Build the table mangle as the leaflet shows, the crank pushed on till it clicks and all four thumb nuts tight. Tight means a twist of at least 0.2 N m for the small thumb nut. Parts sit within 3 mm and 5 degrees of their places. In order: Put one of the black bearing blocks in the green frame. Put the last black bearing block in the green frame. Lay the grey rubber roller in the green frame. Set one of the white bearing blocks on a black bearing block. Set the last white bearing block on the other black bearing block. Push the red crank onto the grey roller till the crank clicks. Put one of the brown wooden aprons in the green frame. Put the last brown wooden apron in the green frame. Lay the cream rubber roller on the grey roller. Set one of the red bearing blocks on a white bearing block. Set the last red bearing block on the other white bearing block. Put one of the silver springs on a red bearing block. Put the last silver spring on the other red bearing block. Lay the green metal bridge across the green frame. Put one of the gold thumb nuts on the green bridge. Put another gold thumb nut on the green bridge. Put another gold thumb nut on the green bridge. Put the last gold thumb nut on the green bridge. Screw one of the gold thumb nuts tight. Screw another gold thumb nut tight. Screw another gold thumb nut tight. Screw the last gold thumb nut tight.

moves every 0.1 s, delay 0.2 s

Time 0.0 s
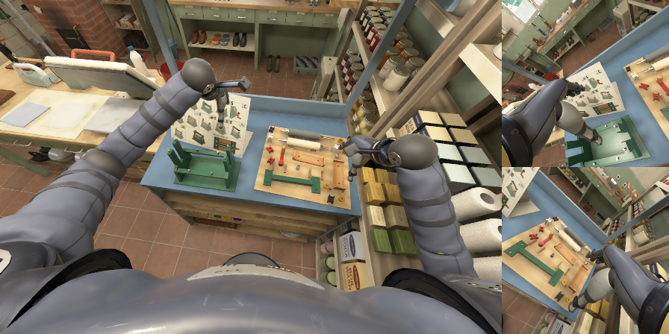C559 R573619329500600500507500600096t515488623i521606624m504606625r487607622l472604602e603613243 L474607373500600500493500400096t515512623i521394624m504394625r487393622l472396602e409590307

hold
R500503500 L500503500
R500510500e500509499 L500510500e500509500
R500517500e500518500 L500517500e500517500
R500519500e500521501 L500519500e500520501
R500515500e501518502 L500515501e500517501
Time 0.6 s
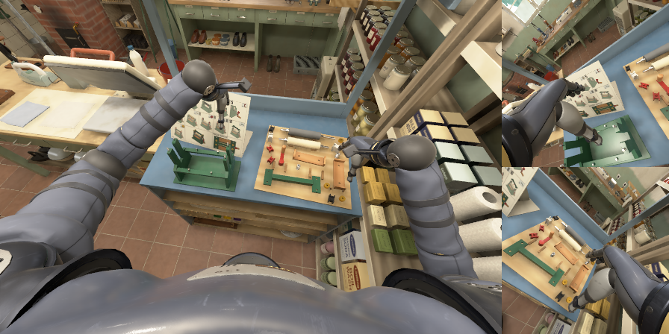C559 R573620329500600500507500600096t515488623i521606624m504606625r487607622l472604602e603613243 L474608373500600500493500400096t515512623i521394624m504394625r487393622l472396602e409590307

R500508500e501510501 L500508500e500510500
hold
hold
hold
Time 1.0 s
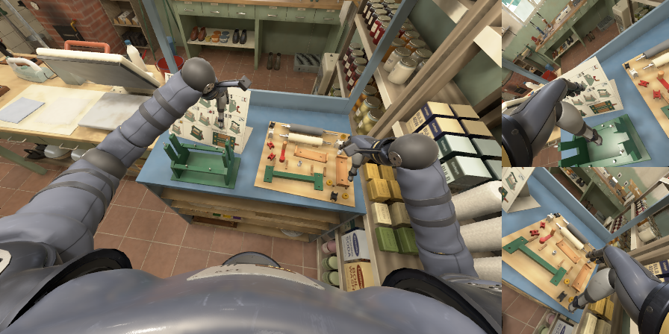C559 R573619329500600500507500600096t515488623i521606624m504606625r487607622l472604602e603613243 L474607373500600500493500400096t515512623i521394624m504394625r487393622l472396602e409590307

hold
hold
B502500506
B506500518
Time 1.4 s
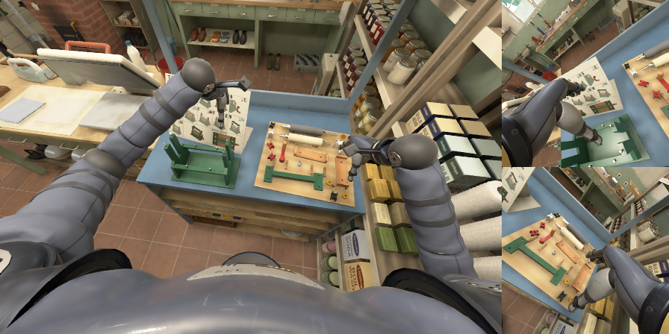C559 R573619329500600500507500600096t515488623i521606624m504606625r487607622l472604602e603613243 L474607373500600500493500400096t515512623i521394624m504394625r487393622l472396602e409590307

L498501500 B510500535
R498501502 B514501549
R497501503 B518501560
R497500502 L497501502 B520501565
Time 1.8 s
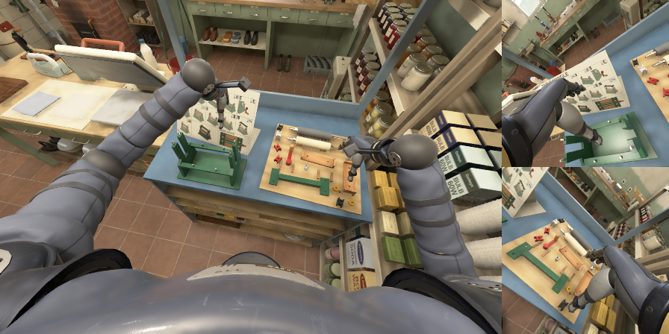C559 R573619329500600500507500600096t515488623i521606624m504606625r487607622l472604602e602613244 L473607373500600500493500400096t515512623i521394624m504394625r487393622l472396602e408590307

B521501567
B520501565
B518501558
B514501547
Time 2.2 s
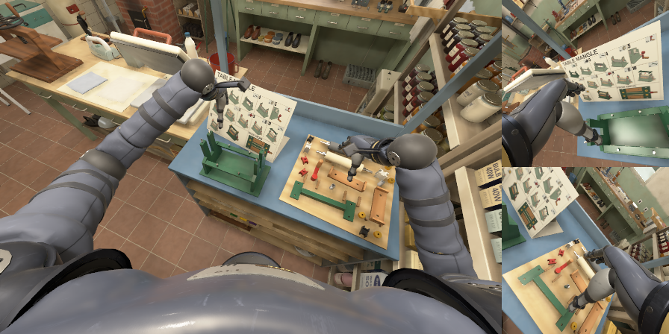C559 R573619329500600500507500600096t515488623i521606624m504606625r487607622l472604602e603613243 L473607372500600500493500400096t515512623i521394624m504394625r487393622l472396602e409590306

B510500533
B505500516
R503499497 L503498498
hold
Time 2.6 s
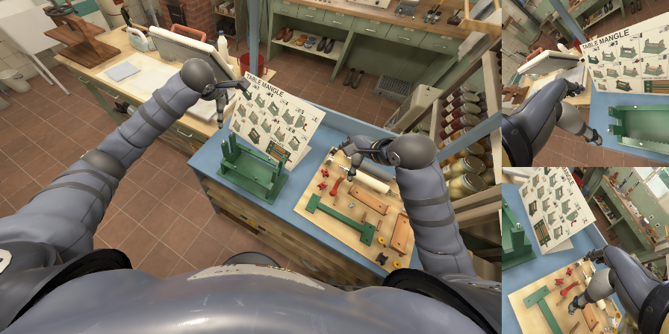C559 R573619328500600500507500600096t515488623i521606624m504606625r487607622l472604602e604613243 L473608372500600500493500400096t515512623i521394624m504394625r487393622l472396602e410590306

hold
hold
hold
L499501501
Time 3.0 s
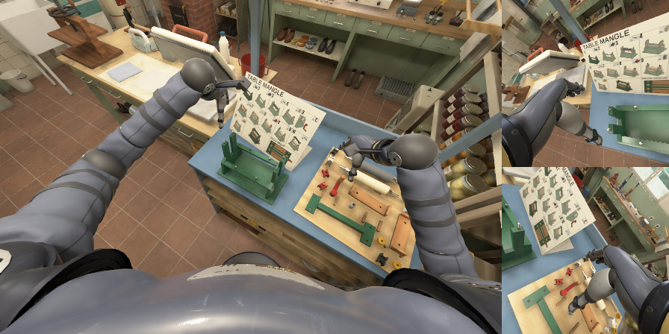C559 R573619329500600500507500600096t515488623i521606624m504606625r487607622l472604602e603613244 L473607373500600500493500400096t515512623i521394624m504394625r487393622l472396602e409590307

hold
hold
R505505508501496498500t500504501i500496501m500495500r500495500l500497502 L494500497502505499500
R510512519502492496500t500511501i500488501m500488500r500488500l500491505 L485502496504511497500
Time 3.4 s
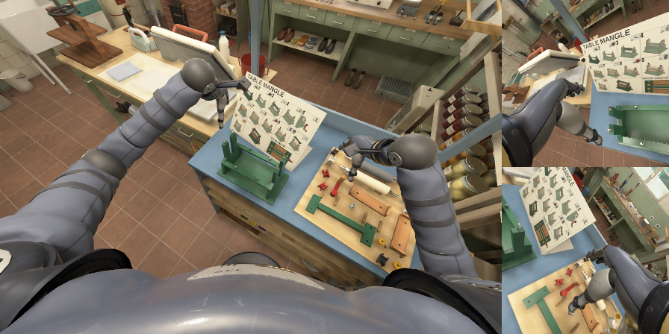C559 R573619328500600500507500600096t515488623i521606624m504606625r487607622l472604602e603613243 L474607373500600500493500400096t515512623i521394624m504394625r487393622l472396602e409590307

R514518530502488494500i500488501m500488500r500488500 L479504495505514496500
R516522536503485492500t500513500i500488500m500488500r500488500l501491504 L476505494505516496500
R519525538503484491500t500512500i500489500m500488500r500488500l501490503 L476505493505517496500
R520528538504483491500t500513500i500489500m500488500r500488500l501491502 L477505492506517495500
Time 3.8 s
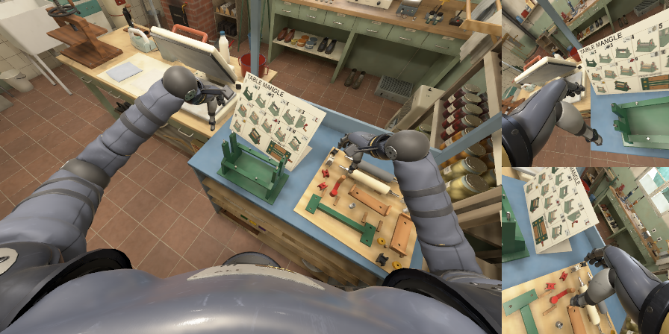C559 R580627341509600503489497599078t515500624i521592626m504593625r488594622l472595607e606610246 L466609371505600506473508404096t515512623i521394624m504394625r487393622l472396602e397591298

R521529538504484492500t500514500i500489500m500488500r500488500l500487501 L477506491506517495500
R520530537504484492500t500504500i500499500m500499500r500495500l500494500 L475507490506517495500
R518531536504484492500t501516498i500493499m500496499r500495500l500495500 L475508489505518495500
R517532535504485492500t500502500i500495500m500495500r500496500l500497500 L474509489505518495500
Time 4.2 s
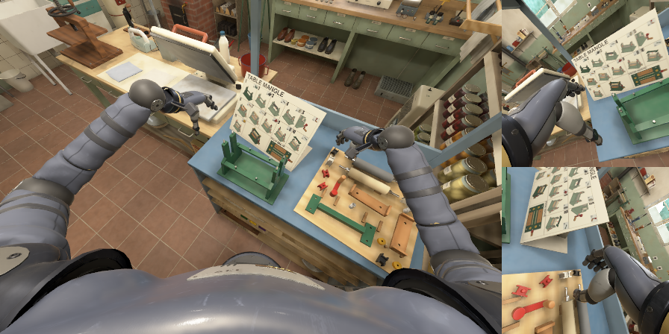C559 R588638356518598510468496595051t515514624i521580626m504580625r488580622l473582609e607608252 L457611368514598512453517414096t515512623i521394624m504394625r487393622l472396602e385590288

R518533535504486492500t500502500i500495500m500495500 L474510488506517495500
R518535534503486493500t500501500m500499500r500498500 L474510486506517496500
R517536532503486493500t501517497i500492499m500497499 L473511485505517496500
R515535529503487493500t500499500i500499500m500499500 L473512485505517495500
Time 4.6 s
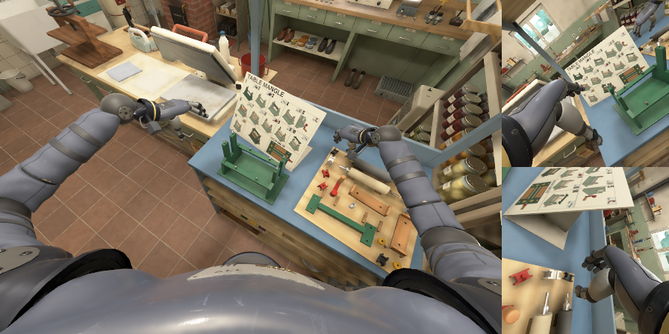C559 R598654373527594520444498583042t515519624i521576625m504577625r488576622l473578609e604605266 L444615362525595516431530434096t515512623i521394624m504394625r487393622l472396602e372583273

R509529519502492495500i500501500 L472512484506517495500
R503522508502496498500 L472513483506517496500
R500512501 L475511483505516496500
L481509485504514497500
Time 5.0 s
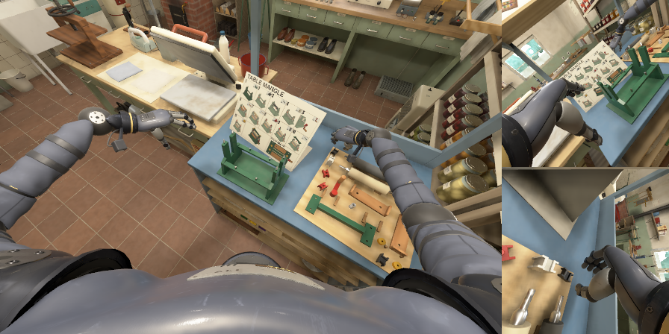C559 R602667382531591527434500575041t515519624i521575625m504576625r488576622l473578609e597604276 L432621355536592517419540456096t515512623i521394624m504394625r487393622l472396602e369584264

L490505492502508498500
L498502498
hold
hold
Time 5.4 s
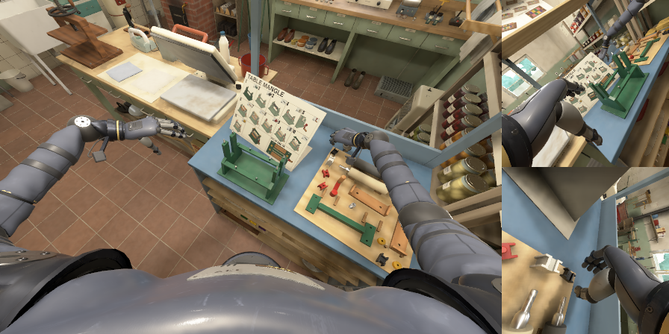C559 R602668382530591527434500575042t515518624i521575625m504576625r488576622l473578609e597604277 L427623351541590516416544468096t515512623i521394624m504394625r487393622l472396602e370586263

R500508501
R499516502
R498520502499500500500
R499521502
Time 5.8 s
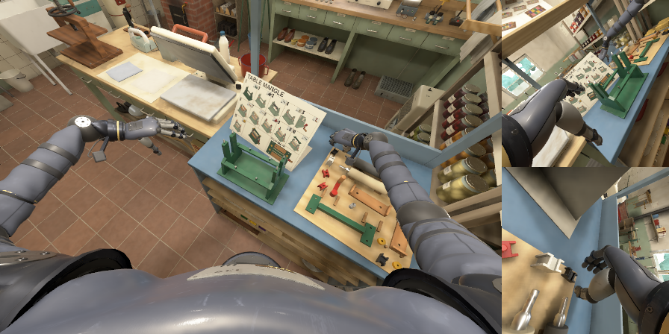C559 R602672383530591527434500575042t515518624i521575625m504576625r488576622l473578609e595605279 L427623351541590515416544468096t515512623i521394624m504394625r487393622l472396602e369586263

R499518501
R500511500
R500505499
hold
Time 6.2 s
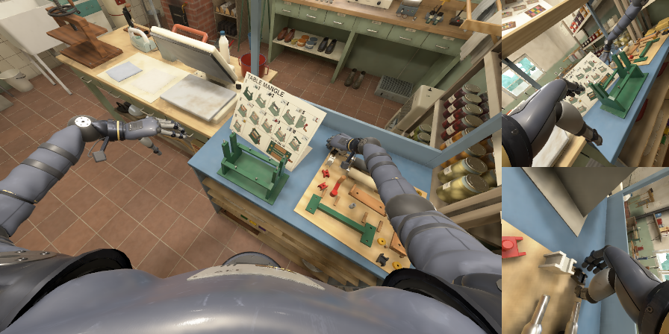C559 R602679383531591526434501575042t515518624i521575625m504576625r488576622l473578609e590605282 L427623351541590515416544468096t515512623i521394624m504394625r487393622l472396602e370586262

hold
hold
Rt500504500i500496500m500496500r500496500l500496500
Ri500495500m500495500r500495500l500495500
Rt500504500i500495500r500495500l500495500
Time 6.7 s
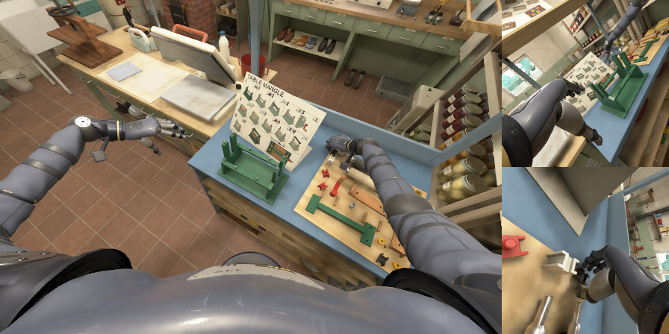C559 R602679383531591527434501575041t515519624i521575625m504575625r488575622l473577609e590605283 L427623351541590515416544468096t515512623i521394624m504394625r487393622l472396602e370586263

Rt500504500i500495500m500495500r500495500l500495500
Ri500495500m500495500r500495500l500495500
Rt500503500i500495500m500495500r500495500l500495500
Rt500503500i500495500m500495500r500495500l500495500
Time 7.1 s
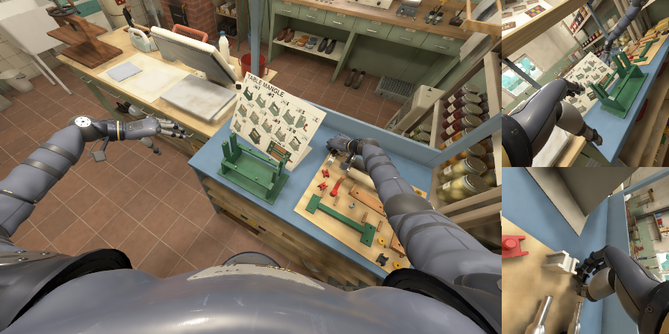C559 R602679383531591527434501575029t515524624i521568625m504568625r488568622l472571609e590605283 L427623351541590515416544468096t515512623i521394624m504394625r487393622l472396602e369586263

Rt500504500i500495500m500495500r500495500l500495500
Ri500495500m500495500r500495500l500495500
Rt500504500i500495500m500495500r500495500l500495500
R500499500t500502500i500499500m500500499r500495500l500495500
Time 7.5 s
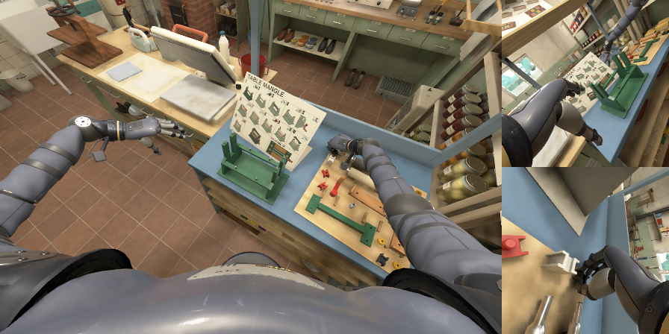C559 R602679383531591526434501575021t515527624i521562626m504563625r488562622l472564609e590605283 L427623351541590515416544468096t515512623i521394624m504394625r487393622l472396602e370586263

R500492500t500508498i500497498m500499499
R500484500t501514497i500495498m500499499
R500478499t501515496i500493498m500497499
R500477499i499491498m500495499r500499500l500499500
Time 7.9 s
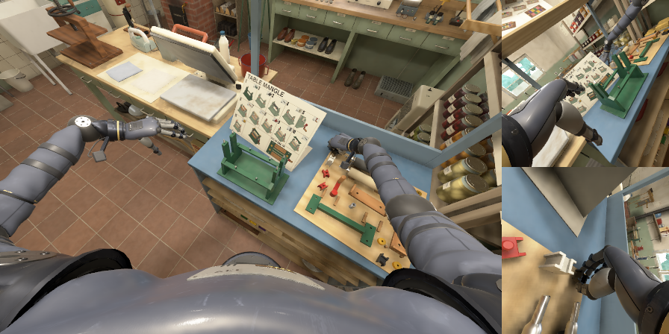C559 R602676383531591526434501575019t515528624i521562625m504563625r488558622l472560609e592605281 L427623351541590515416544468096t515512623i521394624m504394625r487393622l472396602e370586263

R500485500i499490497m500494498r500498500l500498500
Ri499489497
Rt501513496i500490497
Rt500509498i500493498m500497499
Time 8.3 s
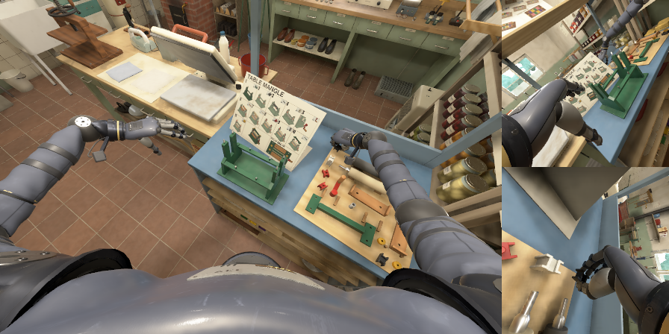C559 R602669383531591526434501575018t516529624i521562626m504562625r488556622l472558609e595604278 L427623351541590515416544468096t515512623i521394624m504394625r487393622l472396602e369586263

Rr500503500l500503500
Ri500494498r501503500l499506501
hold
Rt501511497r501503500l500506501
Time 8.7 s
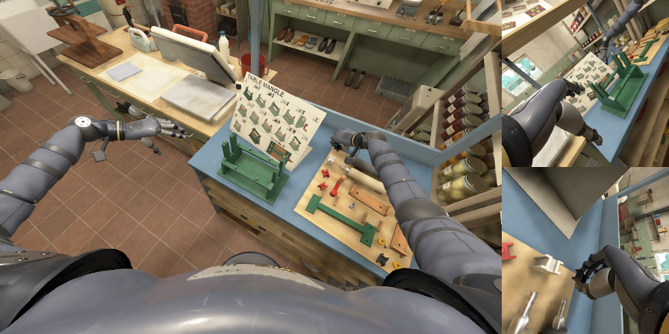C559 R602669383531591526434501575018t515528624i521561626m504562625r488558622l472560609e595604278 L427623351541590515416544468096t515512623i521394624m504394625r487393622l472396602e369586263

Rr500503500l500506501
Rl500506500
Rr500503500l500506500
Rr500503499l500506500
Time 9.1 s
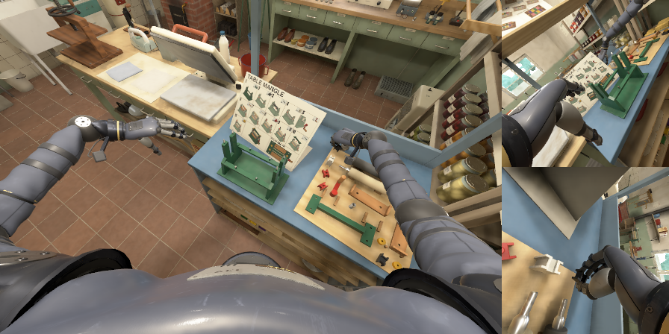C559 R602669383531591526434501575018t515528624i521561626m504562625r489561622l471568611e595604278 L427623351541590515416544468096t515512623i521394624m504394625r487393622l472396602e370586263

hold
hold
R496492488
R491484474500499500500
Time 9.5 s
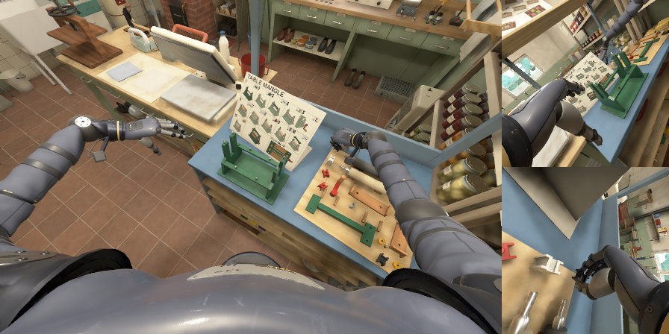C559 R602669383531591526434501575018t516529624i521562626m504562625r488564621l471574611e595604278 L427623351541590515416544468096t515512623i521394624m504394625r487393622l472396602e369586263

R488479463500498500500
R485475458500497501500
R484474456500497501500
R483474457500498500500
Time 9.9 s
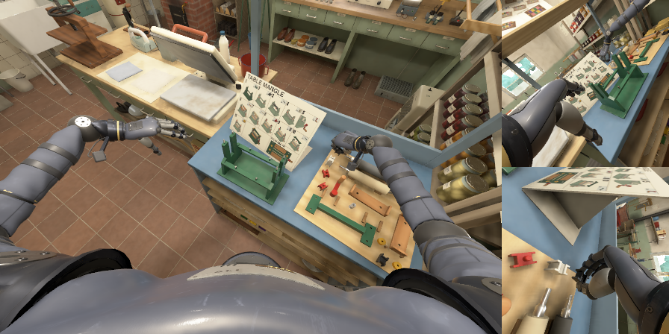C559 R596661369530591528432500573018t516529624i521562626m504562625r488564621l471574611e605606261 L427623351541590515416544468096t515512623i521394624m504394625r487393622l472396602e369586263

R481474459499498500500
R479473461499497500500e514492469
R473472466499497500500
R466472473499497501500
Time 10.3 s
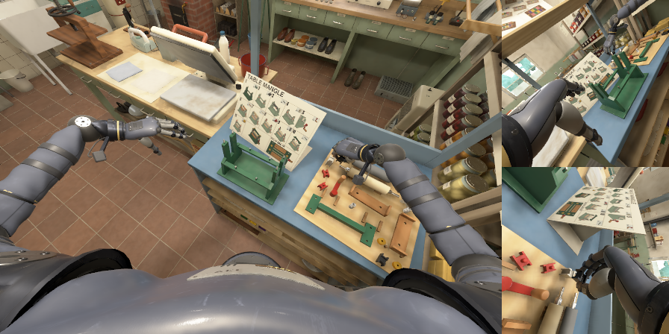C559 R588649350529591529429500570018t516529624i521562626m504562625r488564621l471574611e614603245 L427623351541590515416544468096t515512623i521394624m504394625r487393622l472396602e370586263

R460473484500497501500
R457474493500498500500
R454476502499498500500
R453478507499498500500
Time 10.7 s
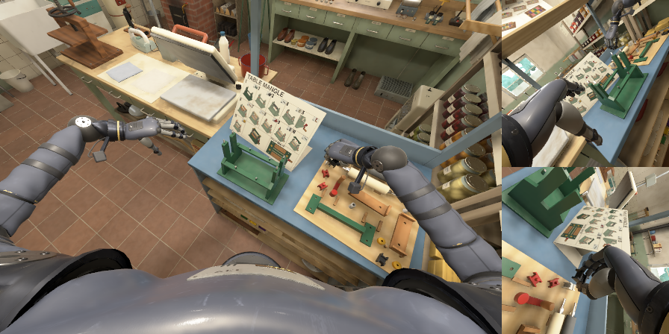C559 R573638343527591530426500567018t516529624i522562626m504562625r488564621l471574611e614603242 L427623351541590515416544468096t515512623i521394624m504394625r487393622l472396602e369586263

R452478510500498500500
R452478510500498500500
R453479510500498500500
R452480510500497501500
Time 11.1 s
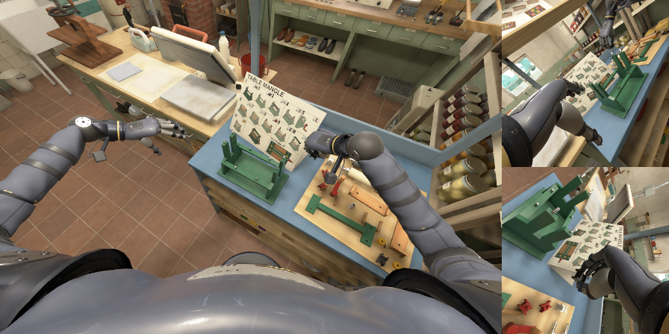C559 R550627346527591531424501565017t516529624i522562626m504561625r488564621l471574611e602610259 L427623351541590515416544468096t515512623i521394624m504394625r487393622l472396602e370586263

R451483511500497501500t501507498r500505501l501505500
R451486512500498500500
R451490513500498500500l501505500
R450494513500497500500r500504500l501505499
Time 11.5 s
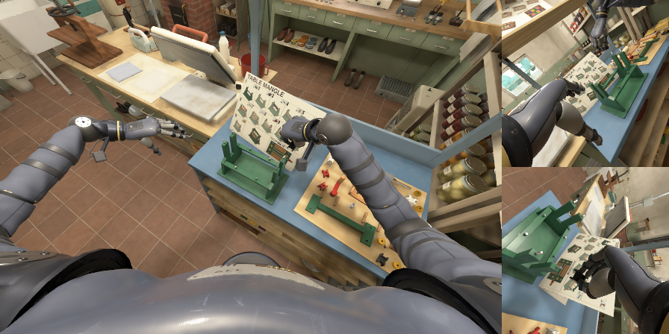C559 R528620351525591531422500562012t515533623i521560625m504560625r488567622l472577611e587612276 L427623351541590515416544468096t515512623i521394624m504394625r487393622l472396602e369586263

R450498514500497500500t502506499r500504500l502505499
R450501515500497500500r500504500e465494523
R450505515501497501500e470490522
R451508516501497501500e468490519
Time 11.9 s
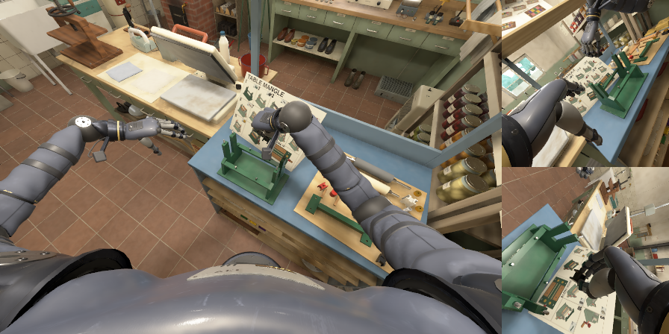C559 R506618358525592532419501559012t515533624i521560625m504560625r488572622l474583610e570610288 L427623351541590515416544468096t515512623i521394624m504394625r487393622l472396602e370586263

R451510516500497501500
R452511515500497501500
R459514512501497500500e471491509
R470518509501498500500e485489509
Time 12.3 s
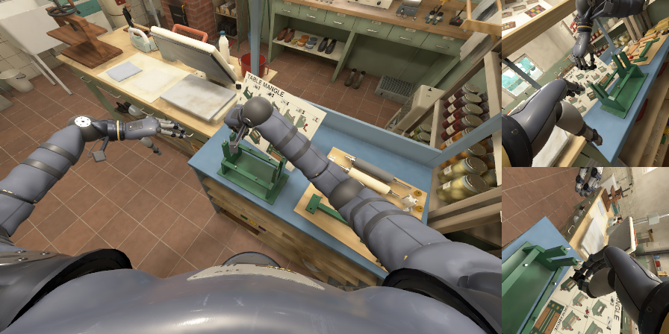C559 R484622365523592533417501555012t516533624i521560625m504560625r488573622l474583610e554605295 L427623351541590515416544468096t515512623i521394624m504394625r487393622l472396602e369586263

R485520505e499491508
R497518502e507495505
R502511501e507498501
R502504500
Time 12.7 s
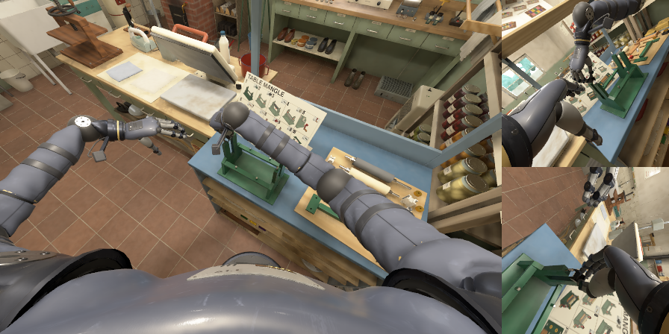C559 R475630368523591534416501554012t516533624i521560625m504560625r488573622l474583610e551601299 L427623351541590515416544468096t515512623i521394624m504394625r487393622l472396602e370586263

hold
hold
R500492500
R501483500
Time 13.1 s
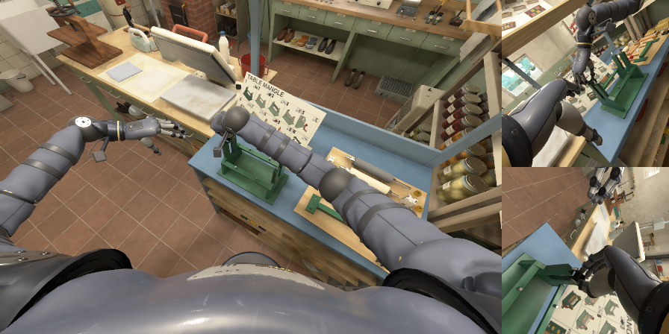C559 R475631368522591534416501554012t516533624i521560625m504560625r488573622l474583610e552601298 L427623351541590515416544468096t515512623i521394624m504394625r487393622l472396602e370586263

R504478497500499500500
R508478490500498499500
R518481478499495498500
R528484467499493498500
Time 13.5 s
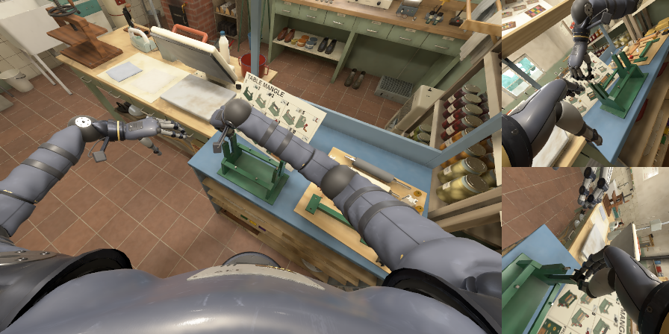C559 R477623366522591534415501553012t516533624i521560625m504560625r488573622l474583610e554599300 L427623351541590515416544468096t515512623i521394624m504394625r487393622l472396602e370586263

R533486461498492497500
R534487460498491497500
R533489461498491497500
R533491461498491496500
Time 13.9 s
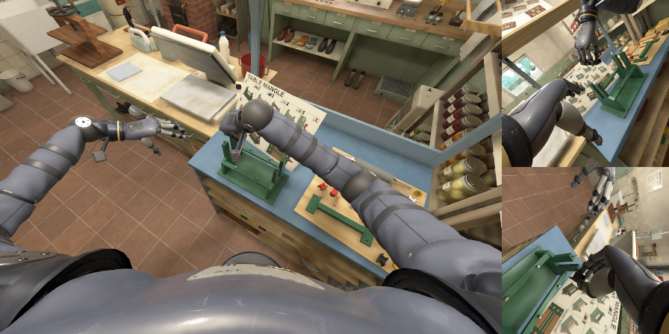C559 R490616350521591536409505542012t516533624i521560625m504560625r488573622l474583610e569602296 L427623351541590515416544468096t515512623i521394624m504394625r487393622l472396602e369586263

R535497462498491496500 L499500500
R537504464498492497500
R539512467498492497500
R539519471498493497500
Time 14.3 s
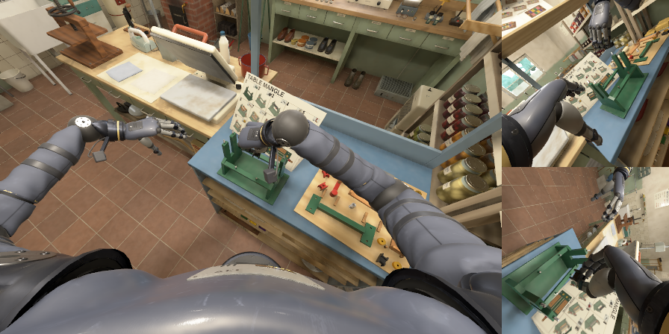C559 R505615334521591537405510529012t516533624i521559625m504560625r488573622l474583610e586602288 L427623351541590515416544468096t515512623i521394624m504394625r487393622l472396602e370586263

R538525474498493497500
R537527475498493498500
R537527475499493498500
R537527475499493497500
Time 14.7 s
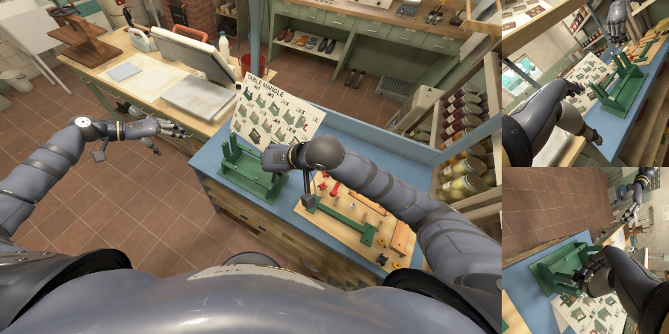C559 R522625321520591537403514518012t516533624i521559625m504560625r488573622l474583610e605601272 L427623351541590515416544468096t515512623i521394624m504394625r487393622l472396602e369586263

R537529476499493497500
R536531480498493498500
R531536492498491497500
R523541506498490496500
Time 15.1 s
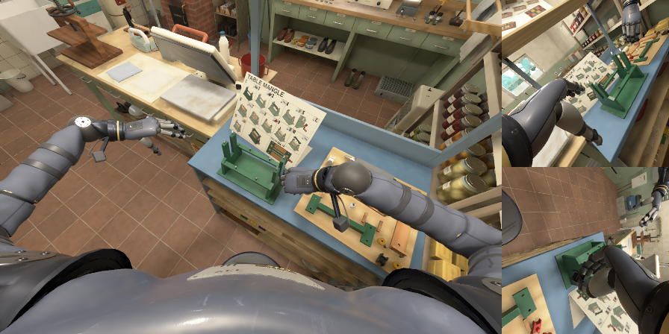C559 R536636312519590539402517508012t516533624i521559625m504560625r488573622l474583610e617594258 L427623351541590515416544468096t515512623i521394624m504394625r487393622l472396602e369586263

R513542520498489496500
R504540530499489497500
R499538535499490497500
R498537534499490496500
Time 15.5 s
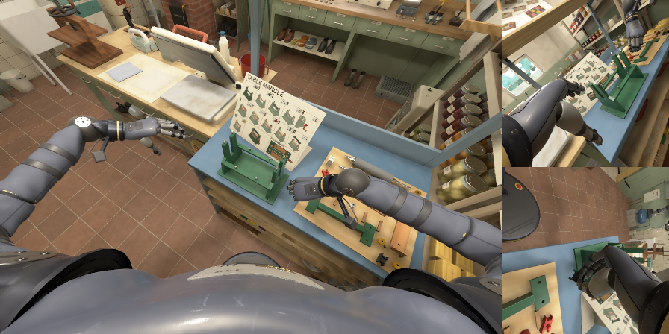C559 R545656318518590539403523490012t516533624i521559625m504560625r488573622l474583610e619593255 L427623351541590515416544468096t515512623i521394624m504394625r487393622l472396602e369586263

R498536529499491497500
R499535521499494498500
R500528511500497499500
R500519503
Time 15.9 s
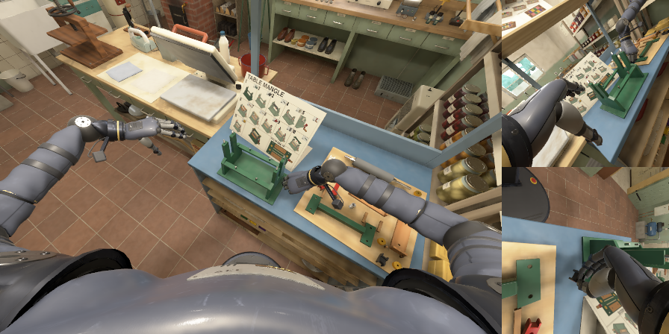C559 R544673331517590539406527478012t516533624i521559625m504560625r488573622l474583610e610600265 L427623351541590515416544468096t515512623i521394624m504394625r487393622l472396602e370586263

R500510500
hold
hold
hold
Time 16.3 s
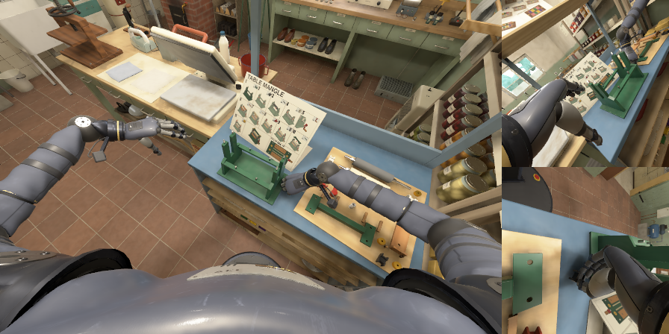C559 R544678333516590540407527477012t516533624i521559625m504560625r488573622l474583610e607602266 L427623351541590515416544468096t515512623i521394624m504394625r487393622l472396602e369586263

R500502500497501499500
R500504500494503499500
R500504501493504499500
R500504501494504498500
R500503500496503499500
